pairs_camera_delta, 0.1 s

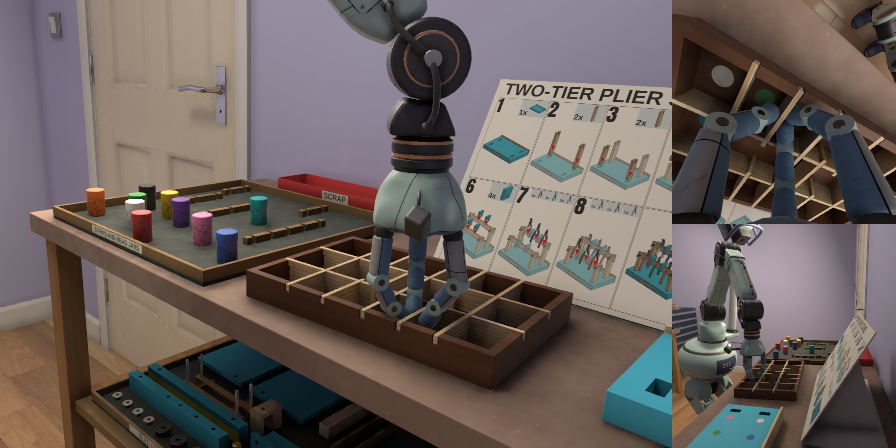R 81 91 620, -1 97 23, -78 -16 61, 7, tips 0 -14 147, 8 6 146, -8 6 146. Base. Camera 280, 4 -96 -26

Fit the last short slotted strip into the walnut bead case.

position x=+0 y=-1 z=+0 grip=+1 thumb thumb_x=+0 thumb_y=+1 thumb_z=+0 index index_x=+2 index_y=+0 index_z=+0 middle middle_x=+0 middle_y=-1 middle_z=+0
